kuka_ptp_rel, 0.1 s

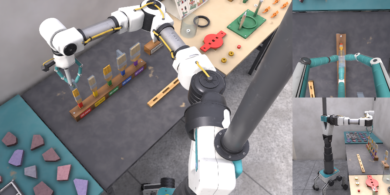R joints 91 64 -80 109 92 -99 116, 548 -358 245, 1 0 -100, 32 -95 0, 14, tips 0 -13 199, 13 8 200, -11 7 199. Torso joints 368. Base. Camera 185 286 1188, 4 -53 -84, -100 -8 0

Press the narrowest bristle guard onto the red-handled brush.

PTP_REL {A1 -0.35, A2 0.02, A3 -0.11, A4 0.00, A5 -0.30, A6 0.43, A7 0.05}
GRIP(0.0)
